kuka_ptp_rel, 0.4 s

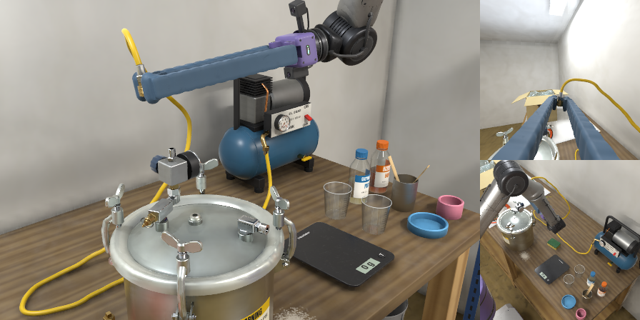R joints 14 39 118 87 84 -148, 710 255 441, 22 97 -11, 96 -24 -16, 21. Torso joints 330. Camera 25 690 642, 68 -62 -39, -68 -74 0

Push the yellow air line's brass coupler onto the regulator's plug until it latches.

PTP_REL {A1 -0.03, A2 9.19, A3 -7.01, A4 -7.37, A5 13.78, A6 -5.60}
GRIP(11.2)
